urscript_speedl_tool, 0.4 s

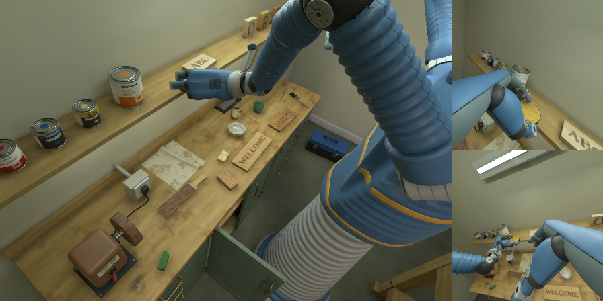R 323 357 889, -40 68 -61, -78 10 62, 154, tips 26 -17 196, 37 167 199, 7 168 200, -22 168 194. L -69 566 852, -35 60 72, 92 10 37, 73, tips 27 -25 198, 41 -116 199, 11 -132 200, -19 -69 90. Camera 2016, 9 74 66, 99 -12 0

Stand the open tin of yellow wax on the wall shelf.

speedl(in_tool([-0.001, 0.004, 0.000, 0.00, 0.00, 0.00]), a=5) # right
rq_move(0) # right
set_thumb([0.000, 0.000, 0.000]) # right
set_index([0.000, 0.000, 0.000]) # right
set_middle([0.000, 0.000, 0.000]) # right
set_ring([0.000, 0.000, 0.000]) # right
speedl(in_tool([0.074, -0.079, 0.173, -0.06, 0.00, 0.02]), a=5) # left
rq_move(158) # left
set_thumb([0.000, 0.000, 0.000]) # left
set_index([0.000, 0.000, 0.000]) # left
set_middle([0.000, 0.000, 0.000]) # left
set_ring([0.000, 0.000, 0.000]) # left
